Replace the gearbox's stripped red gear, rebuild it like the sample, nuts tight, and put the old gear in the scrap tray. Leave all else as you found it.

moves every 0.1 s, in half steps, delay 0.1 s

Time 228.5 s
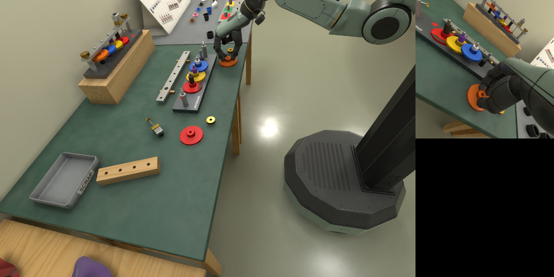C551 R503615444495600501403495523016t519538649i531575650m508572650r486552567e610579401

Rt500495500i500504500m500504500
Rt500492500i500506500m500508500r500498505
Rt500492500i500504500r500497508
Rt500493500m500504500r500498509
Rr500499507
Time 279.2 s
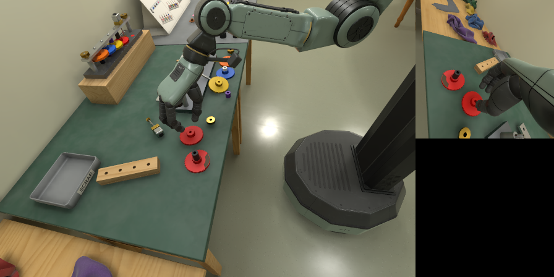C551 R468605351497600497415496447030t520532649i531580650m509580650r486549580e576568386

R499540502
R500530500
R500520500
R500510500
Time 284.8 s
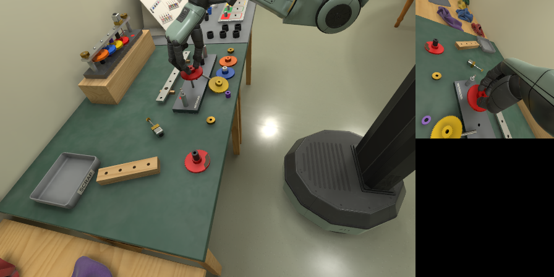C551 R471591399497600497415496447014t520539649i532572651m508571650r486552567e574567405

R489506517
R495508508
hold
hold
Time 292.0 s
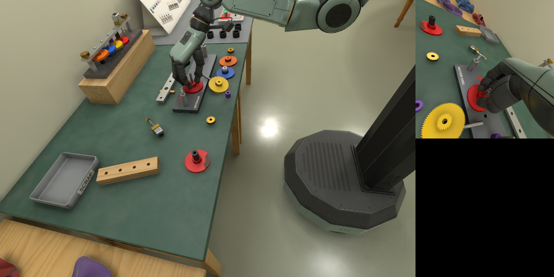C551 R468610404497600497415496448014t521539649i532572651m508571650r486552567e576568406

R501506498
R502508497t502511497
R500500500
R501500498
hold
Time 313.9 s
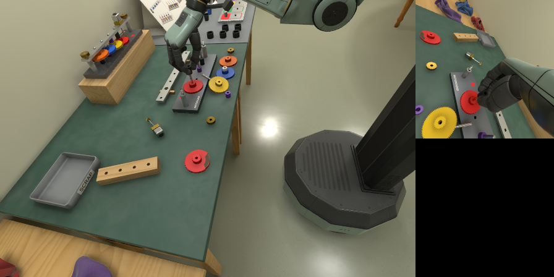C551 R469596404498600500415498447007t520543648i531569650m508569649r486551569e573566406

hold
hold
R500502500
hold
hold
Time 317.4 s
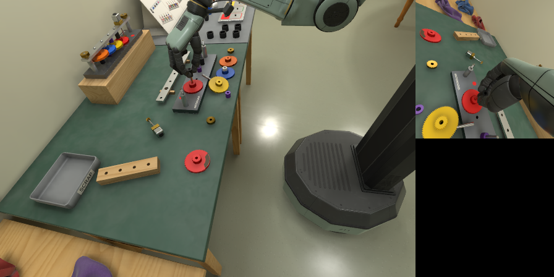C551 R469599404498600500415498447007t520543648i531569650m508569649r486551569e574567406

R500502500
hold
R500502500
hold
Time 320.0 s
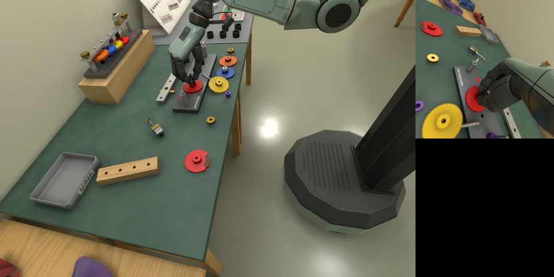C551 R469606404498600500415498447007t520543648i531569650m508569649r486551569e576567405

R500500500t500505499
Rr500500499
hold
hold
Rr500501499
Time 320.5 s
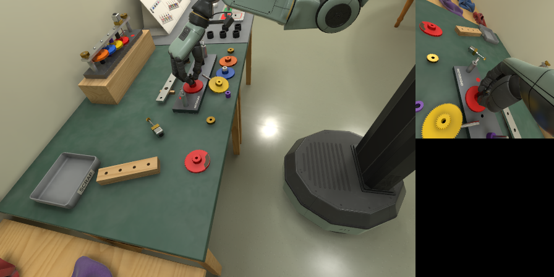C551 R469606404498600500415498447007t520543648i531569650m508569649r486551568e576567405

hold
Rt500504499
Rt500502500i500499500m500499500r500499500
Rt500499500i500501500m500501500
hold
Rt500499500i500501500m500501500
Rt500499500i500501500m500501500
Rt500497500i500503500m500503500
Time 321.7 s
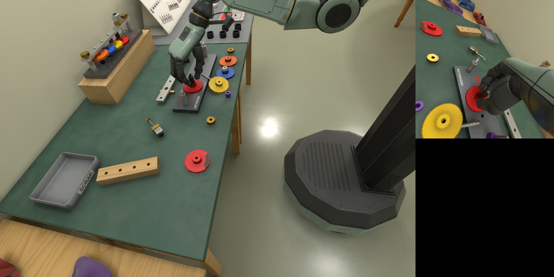C551 R469607404498600500415498447023t519535648i531577650m508578649r486550572e576567405

Rr500499506
hold
hold
R500492500
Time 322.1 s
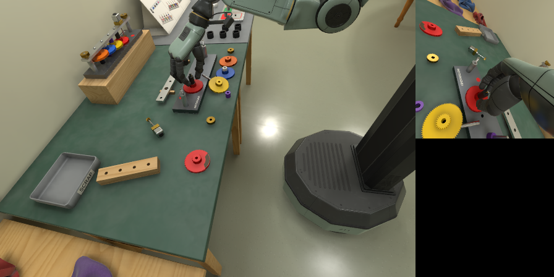C551 R469607404498600500415498447026t519534648i531578650m508579649r486548579e576567405

R499484502t500499500i500501500
R500474500
R500466500m500501500
R500458500
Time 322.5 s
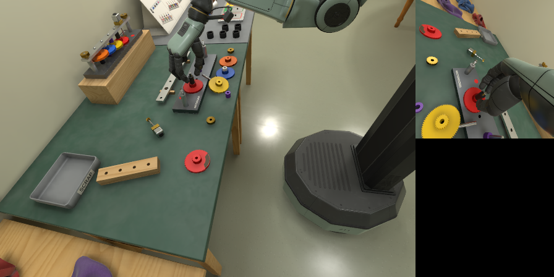C551 R469602404497600500415498447027t519533648i531579650m508579649r486548579e575567406

R502454501500498500500t500499500i500501500m500501500
R505462508500492500500
R508476513499484497500t500498500i500501500m500501500
R514488516499478497500i500501500
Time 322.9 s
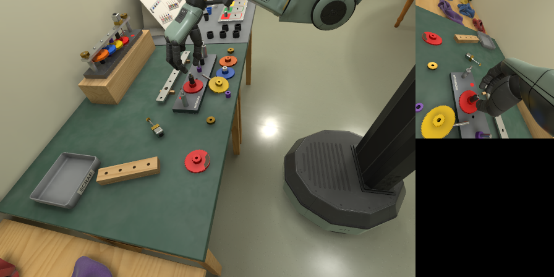C551 R470594406497600500417498444028t519532648i531580650m508580649r486548579e573566407

R516494520499474497500i500501500m500502500
R517496521499472497500i500501500
R517496521499472497500t500499500i500502500m500502500
R517496521501474498500i500501500
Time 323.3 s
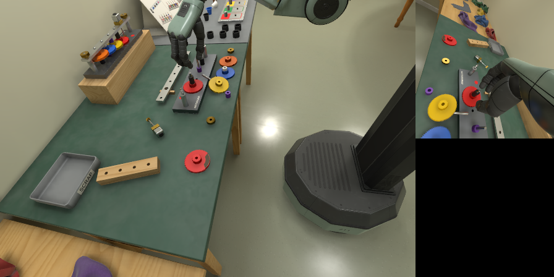C551 R473592410499600500430499428031t519531648i531581650m508582649r486548579e570563411

R516498520501474498500t500498500i500501500
R514500519499476497500
R511498517499478497500
R508496513501484498500
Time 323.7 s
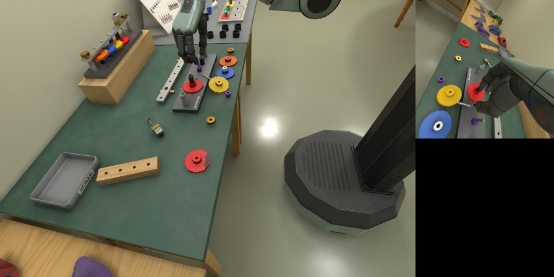C551 R477592414500600500446500416034t519529648i531582650m508583650r486548579e567561414

R508498510501490498500
hold
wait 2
Rt500499501i499503501
Rt500490502i498513503m499491496
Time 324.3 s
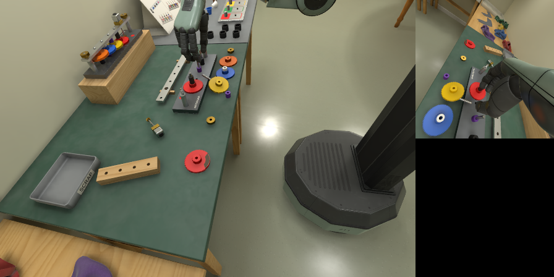C551 R478591416501600500451501413034t519529648i531582650m508583650r486548579e565559416

Rt500475502i495528502m498475474
Rt500465499i493533499m499472455
Rt501468497i494528496m500483454
Ri494515496m501496471
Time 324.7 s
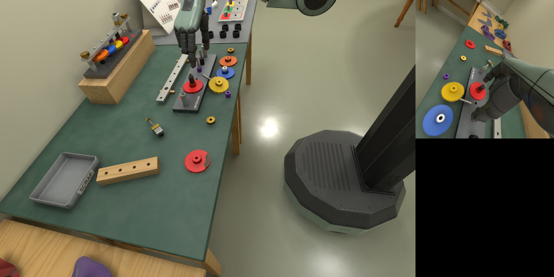C551 R478591416501600500451501413066t519500650i525615652m507555613r486548579e565559416

Ri496506498m501498488
Rm501499493
Rm500499495
Rt500503501i500492501
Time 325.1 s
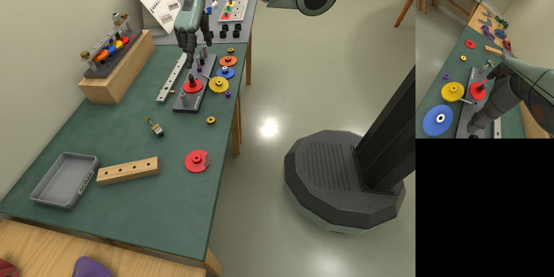C551 R478591416501600500451501413082t520487647i520624649m508552592r486548579e565559416

R500504500500498500500t500507501i500490501
R501508498t500510501i500488500
R500510500500496500500t500511500
R500514500t499510500i499494499
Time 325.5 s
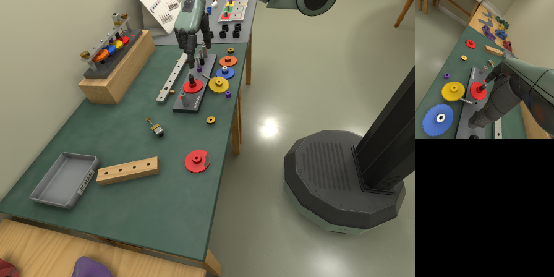C551 R478593415501600500452501412067t520496649i520611650m507552590r486548579e565559416

R502514501500498500500t499510500i499493500
R504516501t500510500i500490500
R502516501t500511500i500489500
R500516500t500511500i500489500
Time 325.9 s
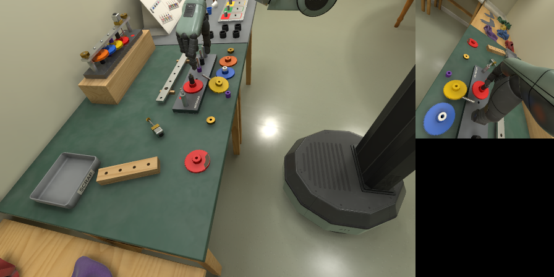C551 R478596416501600500454501411049t519508649i520601650m507552590r486548579e566559416

R498516499t500510500i500489500
R498516499t500510500i500489500
R498516499t500509500i500489500
R500516500t500510500i501489500
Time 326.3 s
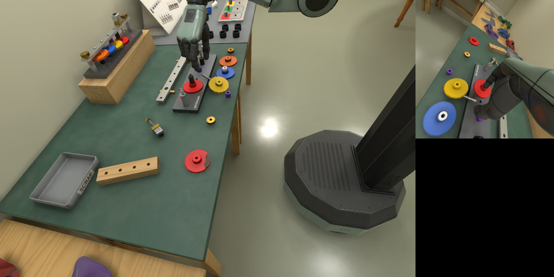C551 R478600416501600500454501411030t519521649i520588650m508552590r486548579e566560416

R502516501t500510500i500494500
R502518501t500510500i500495500
R500518500t501500500i500498500
R500518500t501503499i501493499m500500498r500500499
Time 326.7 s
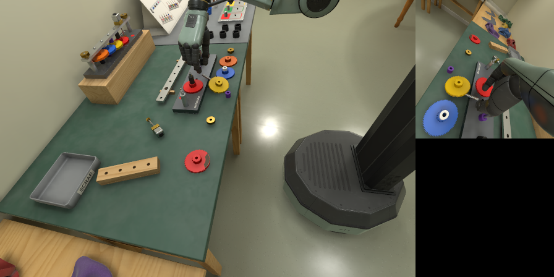C551 R478604416501600500454501411014t519533649i520580650m508552590r486548579e567560415

R499518497t500502500i500498500m500501500r500500501
R501516498t500502500i500499500
R502514501t500505499i500497499m500500499r500500499
R501510503t500502500i500500501m500500501r500501500
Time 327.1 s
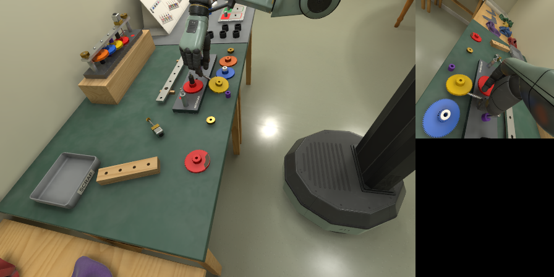C551 R478607415501600500454501411012t520534649i521577650m508553589r486548580e568561415

R499506502t500502500i500498500m500499500
Rt500505499i501496499m500500498r500500498
Rt499500500i500501500m500500501r500499500
R500500500m500500501
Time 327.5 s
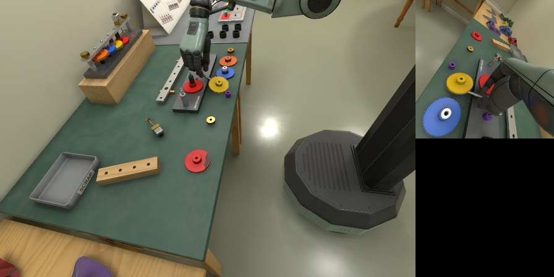C551 R478609416501600500454501411005t520538648i521573649m508552588r486549578e568561415

Rr500500502
hold
R500502500i500499500
R500504500t501504499i501495499m500500499r500500499
R500506500t500501500i500498500m500501500r500500499
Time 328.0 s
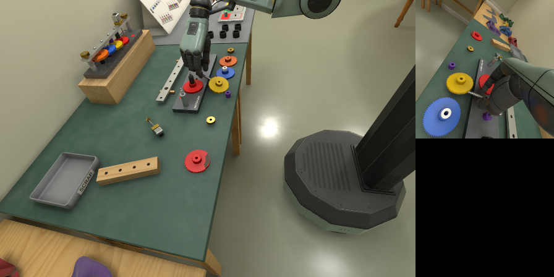C551 R478609416501600500454501411009t519536648i521576650m508552589r486548580e568561415

R500506500t501502500i500498500m500501500
R500506500t500504499i500496499m500500498r500500498
R498506499t500499500i500501500m500500501r500500501
R498506499t500499500r500500501
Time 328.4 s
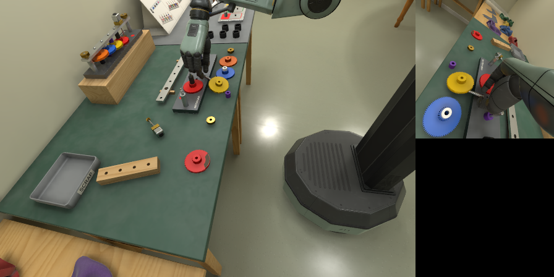C551 R478610416501600500454501411005t520539648i521572650m508553589r486548579e568561415

R498506499t500498501
R500504500
R501504498
hold
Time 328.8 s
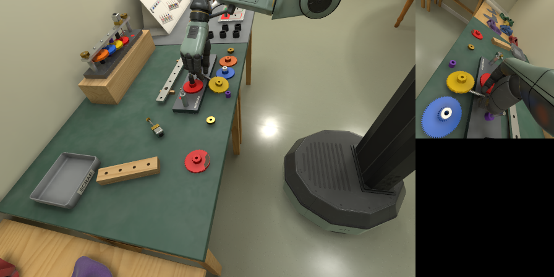C551 R478611416501600500454501411007t520538648i521574650m508553590r486548580e568561415

hold
hold
Rt500504500i500497500
Rt500505500i500496500
Rt500505500i500495500
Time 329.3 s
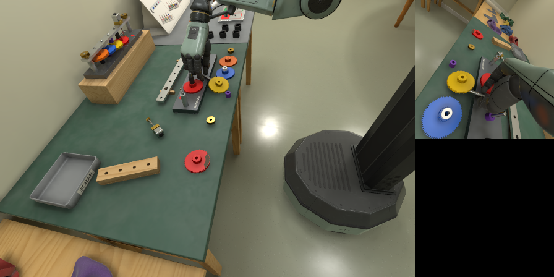C551 R478612415501600500454501411004t520540649i521573650m508553590r486548580e568561415

Rt500504500i501495500
Rt500504500i501495500
Rt500504500i501495500
Rt500502499i500497499m500500499
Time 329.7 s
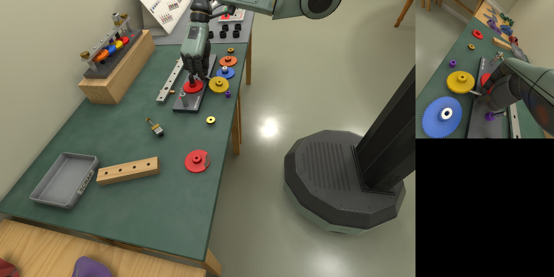C551 R478612415501600500454501411000t520544649i522568651m508553590r486548580e568561415

Rt501507497i501493497m500499497r500500498
Rt501512495i502489495m500499496r500500496
Ri502489496m500500496
Rm500500496r500500496
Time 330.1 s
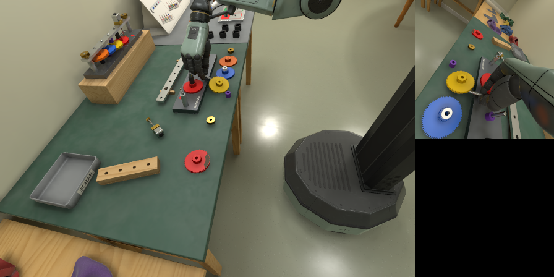C551 R478612415501600500454501411000t520545648i522567650m508552587r486548577e568561415

Rt501511497i501489496m500500496r500500497
Rm500500496r500500497
Rm500500496r500501497
hold
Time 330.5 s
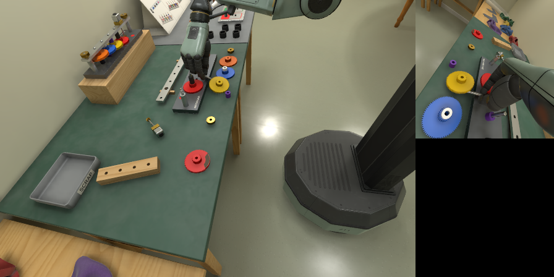C551 R478612415501600500454501411000t519546648i522567650m508553582r487549573e568561415

Rm500500496r500501497
hold
Rm500501497r500501497
hold
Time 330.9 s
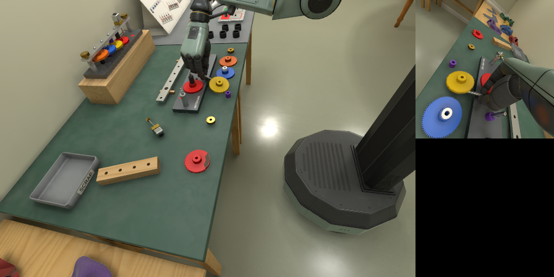C551 R478612415501600500454501411000t519546648i522567650m508553578r486550570e568561415

R502498501499500502500
R503498499502500504500m500501499r500501499
R503496499505500508500
R502494497505500510500
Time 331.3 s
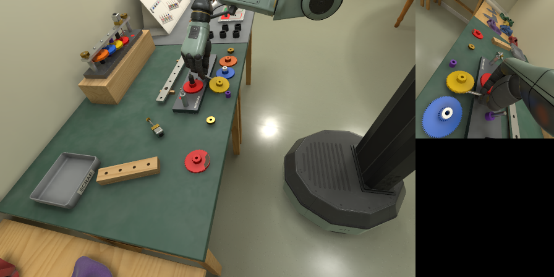C551 R478612415499600502454501411000t519546648i522567650m508554576r486551568e569562415

R504492498506500513500
R503490499507500514500
R503492499507500514500
R504492498507500514500
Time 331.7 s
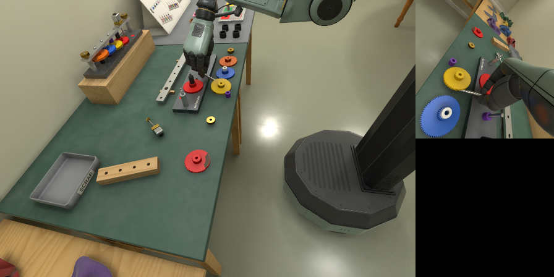C551 R478609415488599507454500411000t519546648i522567650m508555576r486551567e574565412

R504492498508500517500
R504492498508500517500
R504492498509500515500
R504494498509500515500
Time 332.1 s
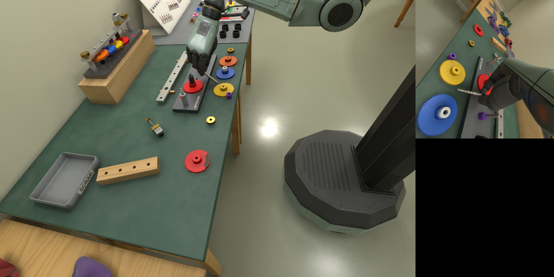C551 R478608415476596513454500411000t519546648i522567650m508555576r486551567e581569410

R504494498508500517500
R504494498506500516500
R504492498507500514500
R504492498507500514500t503511496
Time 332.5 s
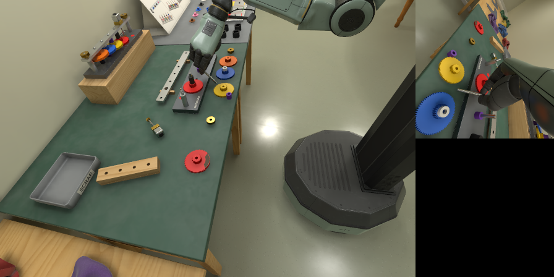C551 R479606415465592518453500412000t519546648i522567650m508555576r486551567e587572407

R504492498507500514500
R503492499507498514500
R503492499507500514500
R503490499507500512500
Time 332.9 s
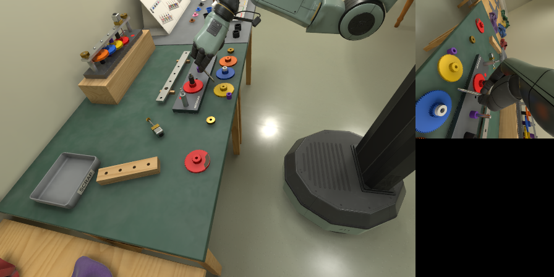C551 R479603415455586523454500411000t520546648i522567650m508555576r486551567e593575405

R504488498507500512500
R501488498507500512500
R501492498507500512500
R501490498506500513500
